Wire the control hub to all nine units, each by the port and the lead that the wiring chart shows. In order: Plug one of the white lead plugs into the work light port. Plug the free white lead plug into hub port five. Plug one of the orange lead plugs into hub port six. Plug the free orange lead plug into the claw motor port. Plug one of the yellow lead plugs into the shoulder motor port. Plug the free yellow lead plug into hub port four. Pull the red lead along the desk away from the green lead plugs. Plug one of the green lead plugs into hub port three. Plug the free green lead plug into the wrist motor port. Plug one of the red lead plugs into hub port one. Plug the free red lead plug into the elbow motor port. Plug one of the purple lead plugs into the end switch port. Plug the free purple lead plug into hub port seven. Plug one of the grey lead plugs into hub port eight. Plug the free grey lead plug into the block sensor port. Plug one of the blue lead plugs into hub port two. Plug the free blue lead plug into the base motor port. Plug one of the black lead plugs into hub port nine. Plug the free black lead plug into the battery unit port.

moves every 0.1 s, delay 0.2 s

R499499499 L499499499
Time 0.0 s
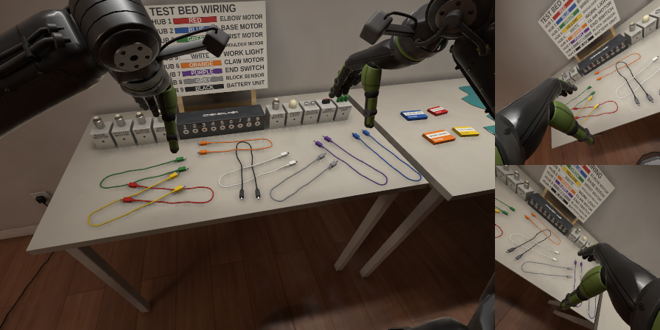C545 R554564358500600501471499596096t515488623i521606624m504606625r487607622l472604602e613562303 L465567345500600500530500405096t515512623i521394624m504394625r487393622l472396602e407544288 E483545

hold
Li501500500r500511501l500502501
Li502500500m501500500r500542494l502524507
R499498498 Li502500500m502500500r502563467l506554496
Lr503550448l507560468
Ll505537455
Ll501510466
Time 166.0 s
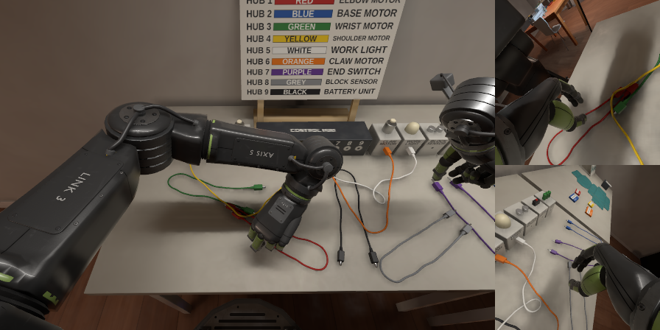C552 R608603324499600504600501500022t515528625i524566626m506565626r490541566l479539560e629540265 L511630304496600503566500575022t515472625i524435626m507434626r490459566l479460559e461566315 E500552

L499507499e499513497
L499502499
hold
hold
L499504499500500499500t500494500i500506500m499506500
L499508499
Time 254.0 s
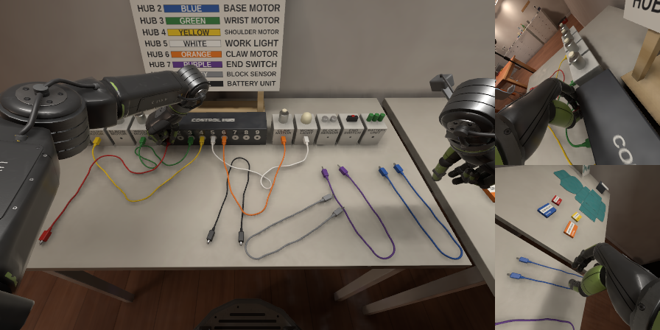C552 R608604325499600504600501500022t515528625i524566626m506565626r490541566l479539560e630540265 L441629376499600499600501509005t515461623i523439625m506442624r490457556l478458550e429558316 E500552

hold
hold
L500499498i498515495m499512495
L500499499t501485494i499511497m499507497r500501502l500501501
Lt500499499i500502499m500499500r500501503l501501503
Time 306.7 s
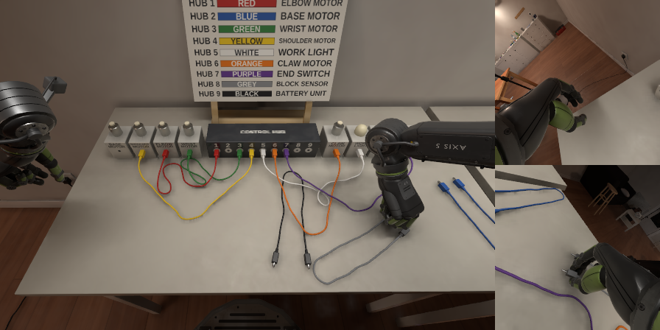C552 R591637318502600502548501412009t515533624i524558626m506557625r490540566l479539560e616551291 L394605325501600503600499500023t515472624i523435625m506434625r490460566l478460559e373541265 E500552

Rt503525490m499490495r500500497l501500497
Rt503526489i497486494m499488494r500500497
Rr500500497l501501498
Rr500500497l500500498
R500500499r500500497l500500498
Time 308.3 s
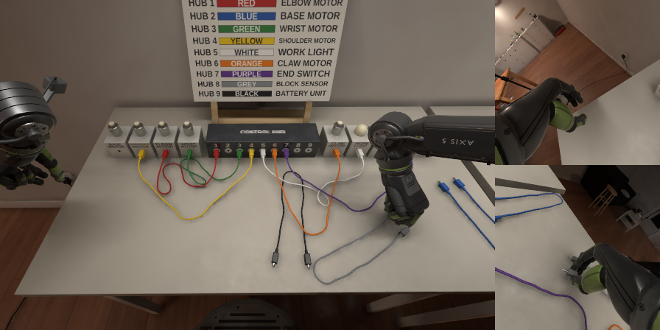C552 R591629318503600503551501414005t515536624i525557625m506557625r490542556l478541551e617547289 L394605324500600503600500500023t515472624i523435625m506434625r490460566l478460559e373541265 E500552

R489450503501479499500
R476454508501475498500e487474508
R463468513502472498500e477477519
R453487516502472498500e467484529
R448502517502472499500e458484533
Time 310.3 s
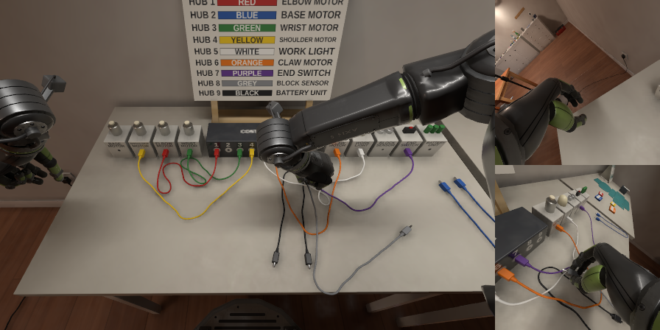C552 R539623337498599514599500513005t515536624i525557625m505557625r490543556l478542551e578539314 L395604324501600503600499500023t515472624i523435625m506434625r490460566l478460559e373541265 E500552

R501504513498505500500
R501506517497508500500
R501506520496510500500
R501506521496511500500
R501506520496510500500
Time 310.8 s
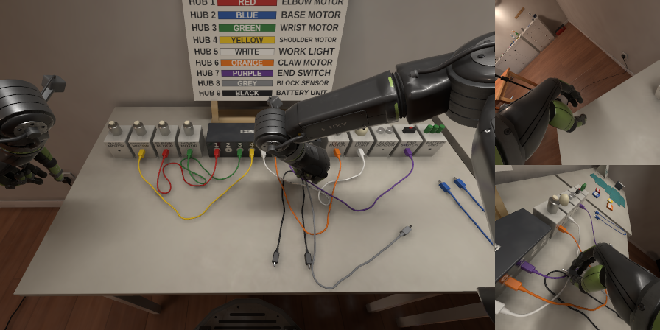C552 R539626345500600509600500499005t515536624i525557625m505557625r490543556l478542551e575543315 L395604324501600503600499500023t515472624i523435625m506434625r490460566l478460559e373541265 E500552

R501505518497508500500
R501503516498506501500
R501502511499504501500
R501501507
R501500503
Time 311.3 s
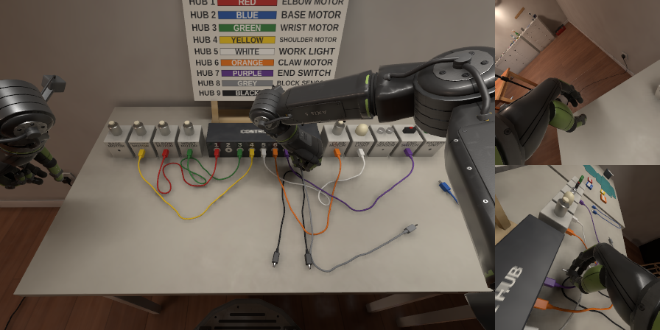C552 R539629354500600503599500487005t515536624i525557625m505557625r490543556l478542551e569548316 L395604324501600503600499500023t515472624i523435625m506434625r490460566l478460559e373541265 E500552

R501499501
hold
hold
R501499502500500500500
R501499506499500500500
R501499507
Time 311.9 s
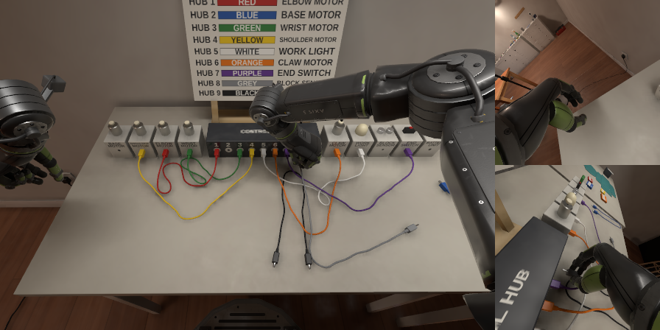C552 R539629355500600504599501487005t515536624i525557625m505557625r490543556l478542551e568548317 L395604324501600503600499500023t515472624i523435625m506434625r490460566l478460559e373541265 E500552

R501499507500501500500
R501499505
R500499503500500500500
hold
R501499501
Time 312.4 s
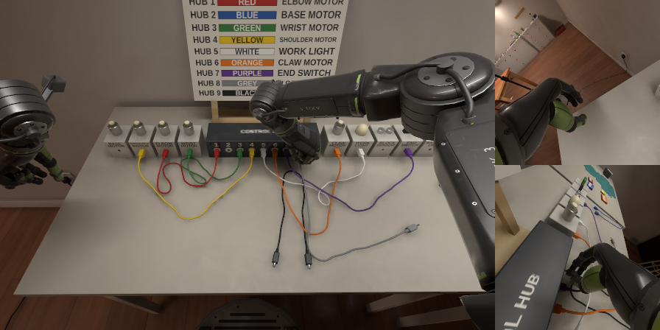C552 R539629358500600503599500486005t515536624i525557625m505557625r490543556l478542551e566549317 L395604324501600503600499500023t515472624i523435625m506434625r490460566l478460559e373541265 E500552

R501499502
R501499502
R501499501
R501499501
hold
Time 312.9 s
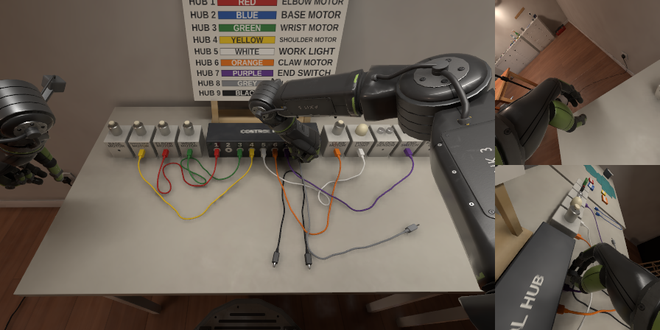C552 R539629360500600502599500486005t515536624i525557625m505557625r490543556l478542551e566550317 L395604324501600503600499500023t515472624i523435625m506434625r490460566l478460559e373541265 E500552

hold
R499499501500503500500
R498498502500506500500
R499498503500506500500
R500499504500504500500
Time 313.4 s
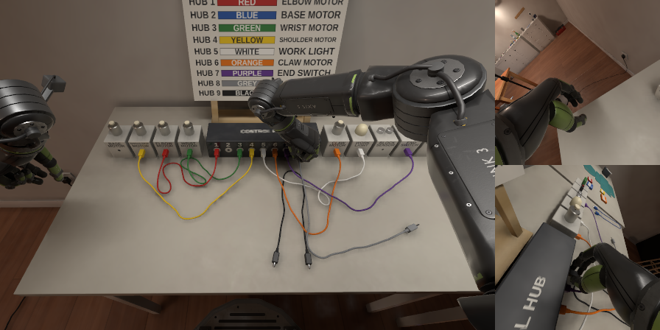C552 R538629361501600502598500481005t515537624i525557625m505557625r490543556l478542551e564551318 L395604324501600503600499500023t515472624i523435625m506434625r490460566l478460559e373541265 E500552

R500499505500504500500
R499498505500503500500
R499499505500502500500
R500499505
R500498506501501501500
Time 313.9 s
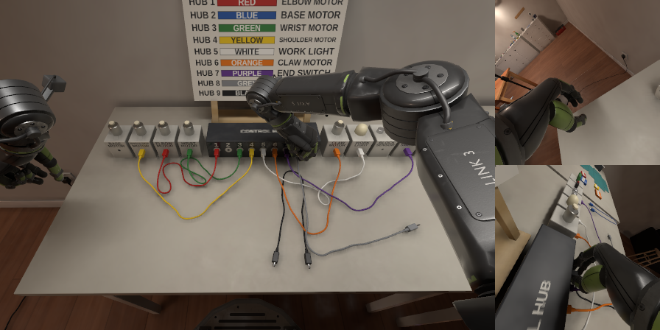C552 R538629362501600500597499476005t513537624i525558626m505557625r490543556l478542551e561553318 L395604325501600503600499500023t515472624i523435625m506434625r490460566l478460559e373541265 E500552

R499498507
R499499508
R500499509
R500498510
R499499510
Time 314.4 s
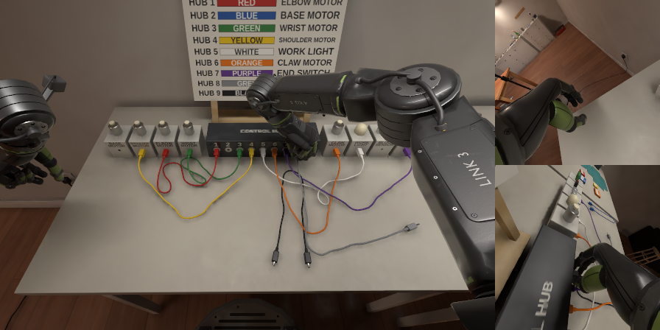C551 R538629363501600500597499474005t512538623i525558626m504559626r490543556l478542551e559553319 L394604325501600503600499500023t515472624i523435625m506434625r490460566l478460559e373541266 E500552

R499499509
hold
hold
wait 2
R499498506501501501500
R498497505499503501500
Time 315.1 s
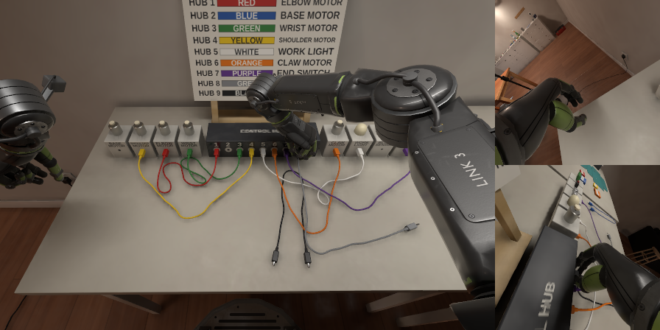C551 R538629364501600499597499474005t512539623i525559626m504560626r490543556l478542551e559554319 L394604325501600503600499500023t515472624i523435625m506434625r490460566l478460559e373541266 E500552

R498497504497503501500
R498497503497503501500
R498497504
R498497506500500501500
R498497507501500501500
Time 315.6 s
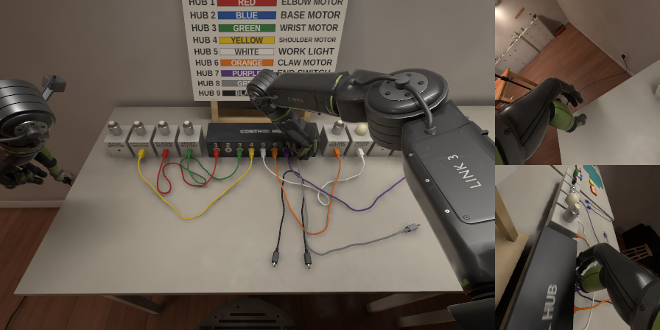C552 R538629363500600494595498469005t512540623i526559626m505560627r490543556l478542551e556555318 L394604325501600503600499500023t515472624i523435625m506434625r490460566l478460559e373541265 E500552

R498497508
R498497509
hold
hold
hold
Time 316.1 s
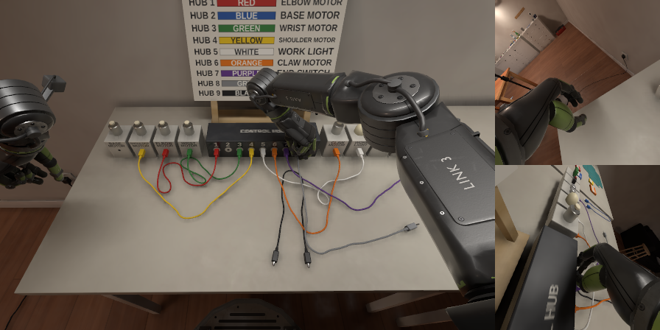C551 R537629364500600493595498469005t511540623i526559626m504561627r490543556l478542551e555556319 L394604325501600503600499500023t515472624i523435625m506434625r490460566l478460559e373541266 E500552

hold
R498497505503501501500
R498498502505503500500
R497498501505504500500
R497498502504503500500
R496498503503502500500
R497498505
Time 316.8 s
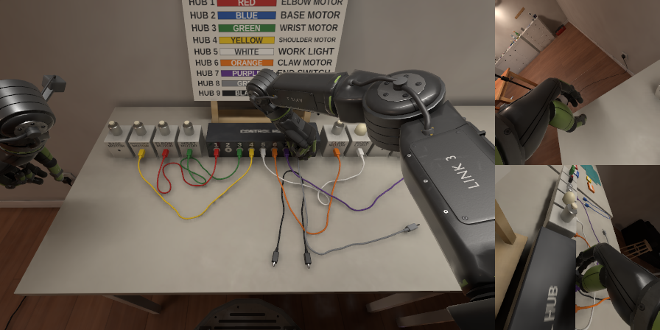C552 R537629363501600497593498464005t511540623i526559626m505562627r490543556l478542551e556555318 L394604325501600503600499500023t515472624i523435625m506434625r490460566l478460559e373541265 E500552

R497498506
R497498507
R497498508
R497498508
hold
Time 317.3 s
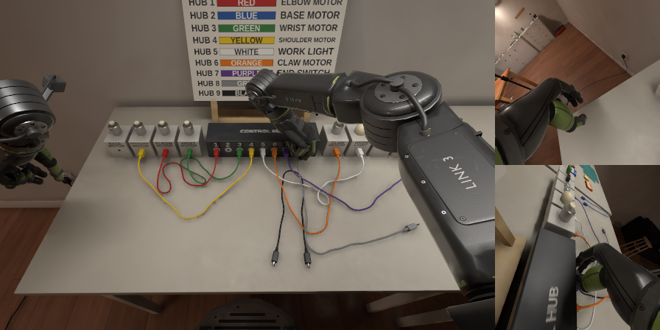C552 R537629364501600498593498463005t511541623i526559626m504562627r490543556l478542551e555556319 L394604325501600503600499500023t515472624i523435625m506434625r490460566l478460559e373541266 E500552

R498498508
hold
hold
hold
R497498505501501502500
R497497503500502502500
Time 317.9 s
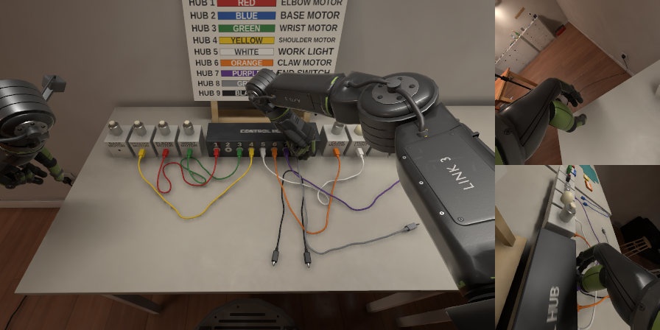C551 R537629364501600498593498463004t510542622i526560626m504563627r490543556l478542551e555556319 L394604325501600503600499500023t515472624i523435625m506434625r490460566l478460559e373541266 E500552

R496497502498503502500
R496497502498504502500
R495497503t507522490i495482494m501480491
R496497505
R496497506
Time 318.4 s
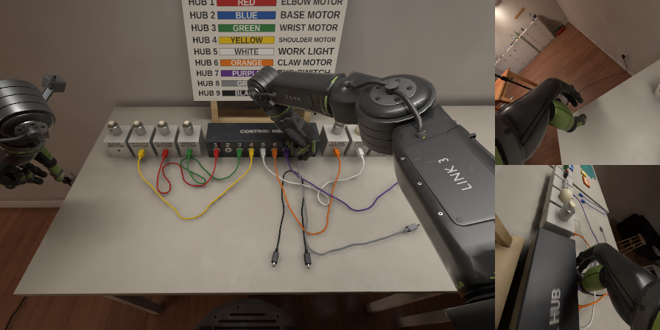C552 R537629364499600494591498458004t510542622i526560626m506564627r490543556l478542551e553557318 L394604325500600503600500500023t515472624i523435625m506434625r490460566l478460559e373541265 E500552

R497497508t507522490i494480492m497478490
R497497509
hold
R496497507
hold
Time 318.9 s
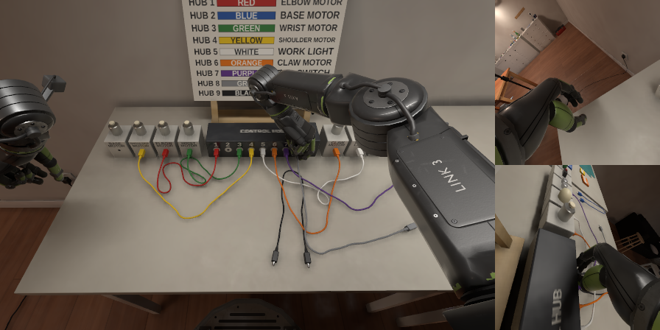C552 R537629365499600494591498458004t508544622i524561627m503564628r490543556l478542551e552558318 L394604325500600503600500500023t515472624i523435625m506434625r490460566l478460559e373541266 E500552

hold
hold
R499498502504491500500
R501499498507482499500
R504500496507480499500
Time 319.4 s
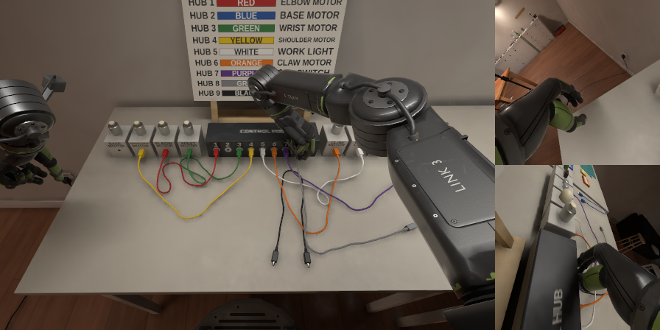C552 R537629365499600496593499463004t508543622i523561627m502564628r490543556l478542551e555556318 L394604325501600503600499500023t515472624i523435625m506434625r490460566l478460559e373541266 E500552

R504499494504484500500
R503499493501490500500
R502499492500496500500
R502499489e504493499
R502499486e505494499
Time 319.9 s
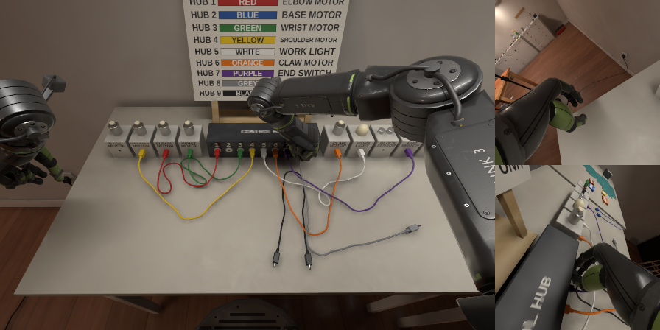C552 R539629361501600503599500487005t512539624i523559627m503558626r490543556l478542551e565550317 L395604324501600503600499500023t515472624i523435625m506434625r490460566l478460559e373541264 E500552

R502498486
R501499488
R501499491
R501499494
R501499496
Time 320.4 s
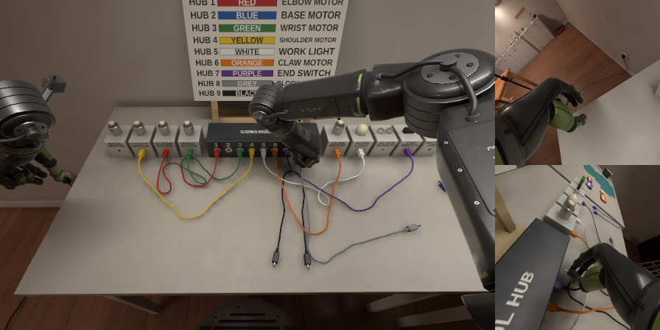C552 R539629355500600503599500486005t512539624i523559627m503558626r490543556l478542551e567548317 L395604324501600503600499500023t515472624i523435625m506434625r490460566l478460559e373541265 E500552

R501499497
hold
hold
R501499500
R500499502500499500500
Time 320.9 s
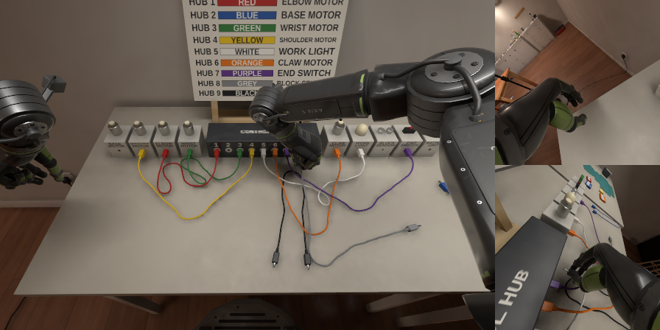C552 R539629354500600503599500486005t512539624i523559627m503558626r490543556l478542551e568548317 L395604324501600503600499500023t515472624i523435625m506434625r490460566l478460559e373541265 E500552

R500499505499498500500
R500499507499497501500
R501499506499497501500
R501499506500498500500
R501499505
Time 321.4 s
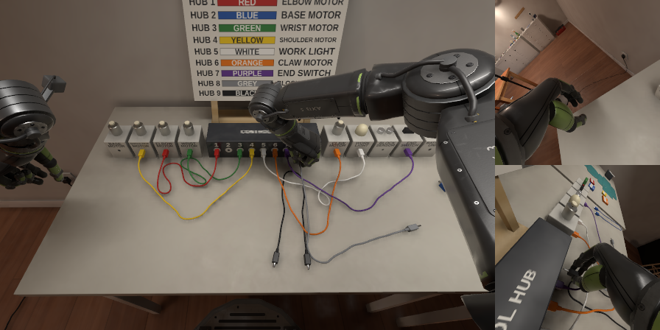C552 R539629358500600501600500490005t512539624i523559627m503558626r490543556l478542551e567548317 L395604324501600503600499500023t515472624i523435625m506434625r490460566l478460559e373541265 E500552

R501499504
R501499503
hold
R501499501
R501499502
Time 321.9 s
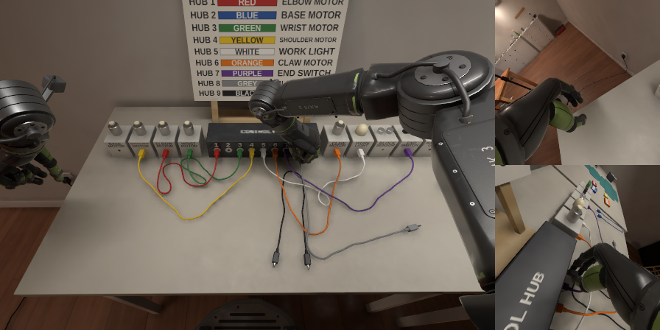C552 R539629360500600501600500491005t512539624i523559627m503558626r490543556l478542551e566549317 L395604324501600503600499500023t515472624i523435625m506434625r490460566l478460559e373541265 E500552

hold
R500499501
R500499501
R501499501
hold
